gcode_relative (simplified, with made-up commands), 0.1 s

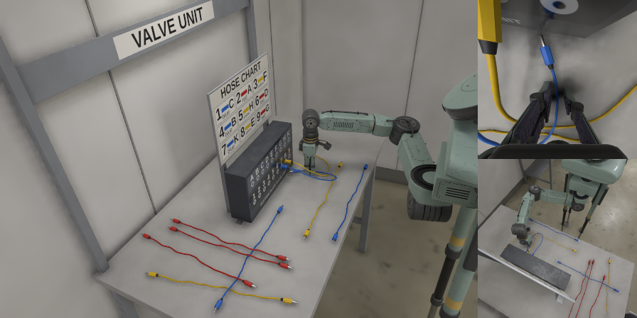R 691 -231 18, 0 0 -100, 14 -99 0, 22. Base. Camera 267 990 934, 46 -70 -54, -87 -48 -11

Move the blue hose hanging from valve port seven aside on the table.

G91 G1 X0.0 Y0.0 Z0.0 A0.0 B0.0 C0.0 S11.7
